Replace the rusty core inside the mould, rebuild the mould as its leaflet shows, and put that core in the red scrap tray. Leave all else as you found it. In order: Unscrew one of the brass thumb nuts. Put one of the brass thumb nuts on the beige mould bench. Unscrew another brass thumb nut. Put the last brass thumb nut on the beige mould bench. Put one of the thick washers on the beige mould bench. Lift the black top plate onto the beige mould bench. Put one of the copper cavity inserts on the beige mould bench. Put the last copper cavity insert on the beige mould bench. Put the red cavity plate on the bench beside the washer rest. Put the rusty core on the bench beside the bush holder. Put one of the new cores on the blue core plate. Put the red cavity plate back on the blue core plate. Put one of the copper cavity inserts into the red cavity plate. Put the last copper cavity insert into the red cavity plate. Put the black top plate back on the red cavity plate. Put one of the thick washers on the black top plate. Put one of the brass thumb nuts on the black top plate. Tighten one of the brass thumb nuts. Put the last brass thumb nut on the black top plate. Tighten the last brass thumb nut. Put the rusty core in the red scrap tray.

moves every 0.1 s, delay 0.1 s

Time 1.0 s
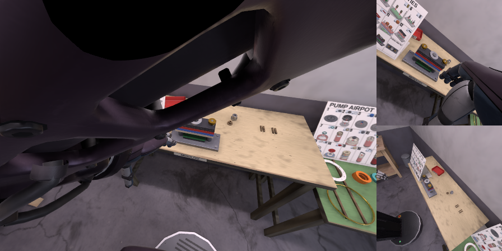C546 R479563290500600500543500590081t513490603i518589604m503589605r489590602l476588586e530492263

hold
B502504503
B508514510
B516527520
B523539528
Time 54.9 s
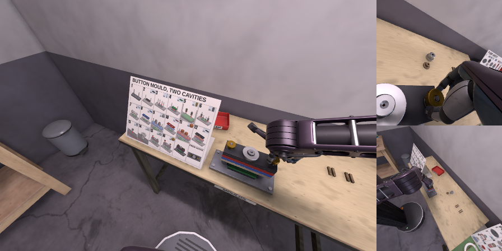C546 R572605313500600499591500542016t513519604i513558605m506537558r491534552l483533547e593527265

hold
Rm500500498r500501498l500501498
Rm500500498r500501498
hold
hold
Rm500501499r500501499l500501499
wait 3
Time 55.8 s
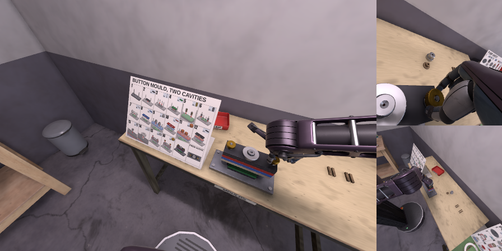C546 R572605313500600499591500542016t513519604i513558605m506538553r492535548l482535543e593527265

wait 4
R498499500500493500500
R498499500500481500500
R498499500500470500500
R499500499500465500500
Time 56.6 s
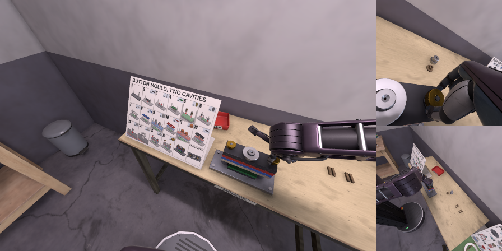C546 R572605313501600499584500555016t513519604i513558606m506538553r492535548l482535543e595527263

R499500499500465500500
R499499499500465500500
R499499499500465500500
R499500499500465500500
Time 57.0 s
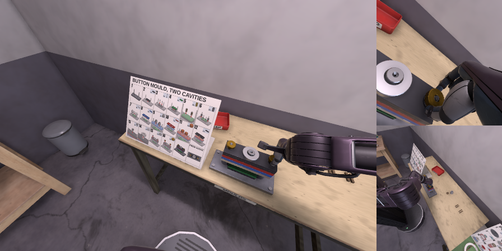C546 R572605313501600499550500587016t514519604i513558606m506538553r492535548l482535543e601528253

R498500499500465501500
R499499499500472501500
R499499499500484500500
hold
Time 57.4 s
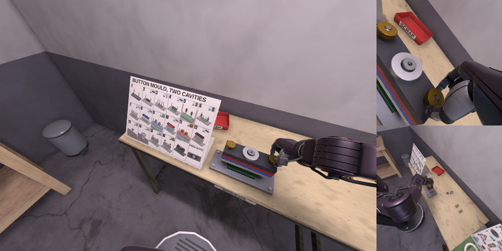C546 R571605313501600500511500599016t514520604i513558606m506538553r492535548l482535543e606530243

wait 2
R499499499500500500500
Rt499512497r500501499
Re502504498
R499498499
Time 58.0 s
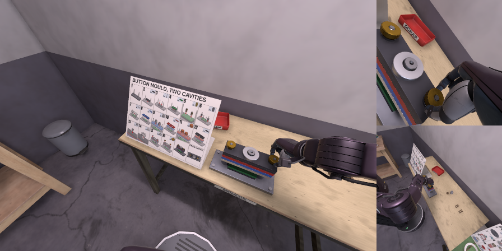C546 R571605313501600500509500600016t514520604i513558606m506538553r492536547l482535543e606530242

Re503505497
R499499499
hold
hold
